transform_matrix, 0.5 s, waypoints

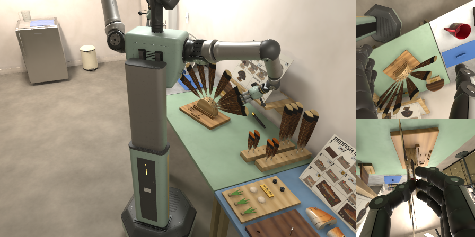R 288 -476 262, 31 64 -70, -86 50 7, 0, tips 0 -8 145, 23 8 146, 0 7 146, -23 7 146. L 479 199 563, 0 0 -100, 99 16 0, 126, tips 0 76 145, 23 -74 147, 0 -74 147, -23 -74 147. Base. Camera -1320 -554 1120, 80 25 -54, 31 -95 1
right matrix: -0.396 -0.865 0.309 0.288 -0.584 0.497 0.642 -0.476 -0.709 0.074 -0.702 0.262; gripper: 0.000; thumb: 0.000 -0.008 0.145; index: 0.023 0.008 0.146; middle: 0.000 0.007 0.146; ring: -0.023 0.007 0.146
left matrix: -0.159 0.987 -0.004 0.479 0.987 0.159 -0.003 0.199 -0.002 -0.004 -1.000 0.563; gripper: 0.126; thumb: 0.000 0.076 0.145; index: 0.023 -0.074 0.147; middle: 0.000 -0.074 0.147; ring: -0.023 -0.074 0.147
base: 0.000 0.000 0.000

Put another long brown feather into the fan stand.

right matrix: -0.403 -0.866 0.295 0.292 -0.584 0.492 0.646 -0.468 -0.705 0.088 -0.704 0.256; thumb: 0.000 -0.001 0.142; index: 0.023 0.004 0.144; middle: 0.000 0.002 0.144; ring: -0.023 0.003 0.144
left matrix: -0.159 0.987 -0.004 0.478 0.987 0.159 -0.004 0.198 -0.003 -0.005 -1.000 0.562
